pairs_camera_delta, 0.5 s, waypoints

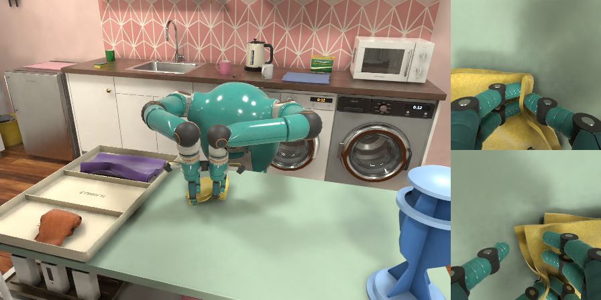R -100 145 1069, 3 81 59, -5 -58 81, 36, tips 0 -27 146, 12 26 147, -12 25 147. L -24 145 1101, -2 78 62, -17 61 -77, 0, tips 0 7 142, 12 -10 145, -12 -11 145. Base. Camera 1408, 1 -91 -41

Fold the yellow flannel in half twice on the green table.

R: position x=+0 y=+15 z=+6 rotation rx=+1.8 ry=-1.4 rz=-0.6 grip=-1 thumb thumb_x=+0 thumb_y=+2 thumb_z=+0 index index_x=+0 index_y=-2 index_z=+0 middle middle_x=+0 middle_y=-1 middle_z=+0 | L: position x=+0 y=+1 z=+1 rotation rx=+0.0 ry=+0.1 rz=+0.0 grip=-1 thumb thumb_x=+0 thumb_y=-17 thumb_z=-9 index index_x=+0 index_y=+16 index_z=-7 middle middle_x=+0 middle_y=+17 middle_z=-8 | base forward=+0 left=+0 turn_left=+0.0
